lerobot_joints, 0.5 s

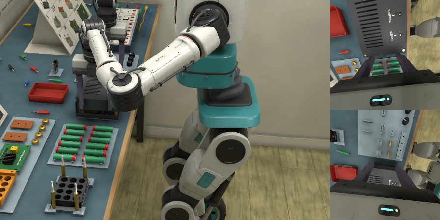R joints 93 25 -99 113 90 -83 1, 372 -66 81, 0 -2 -100, -100 6 0, 81. L joints 66 43 -71 118 75 -101 158, 387 168 66, 0 1 -100, -100 6 0, 80. Torso joints 344. Base. Camera 178 1660 984, -1 -85 -53, -100 -1 4
{"right_j1.pos": 93.3, "right_j2.pos": 25.2, "right_j3.pos": -99.1, "right_j4.pos": 112.9, "right_j5.pos": 89.8, "right_j6.pos": -83.1, "right_j7.pos": 0.9, "right_grip.pos": 63, "left_j1.pos": 65.9, "left_j2.pos": 42.8, "left_j3.pos": -70.7, "left_j4.pos": 118.0, "left_j5.pos": 75.4, "left_j6.pos": -101.0, "left_j7.pos": 157.5, "left_grip.pos": 63, "t1.pos": 344.3, "forward.pos": 0.0, "left.pos": 0.0, "turn_left.pos": 0.0}

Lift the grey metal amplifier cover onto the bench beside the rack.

{"right_j1.pos": 97.3, "right_j2.pos": 25.6, "right_j3.pos": -96.3, "right_j4.pos": 113.1, "right_j5.pos": 94.8, "right_j6.pos": -84.5, "right_j7.pos": 0.2, "right_grip.pos": 63, "left_j1.pos": 70.2, "left_j2.pos": 41.8, "left_j3.pos": -68.5, "left_j4.pos": 118.4, "left_j5.pos": 80.7, "left_j6.pos": -103.6, "left_j7.pos": 159.5, "left_grip.pos": 63, "t1.pos": 343.2, "forward.pos": 0.0, "left.pos": 0.0, "turn_left.pos": 0.0}
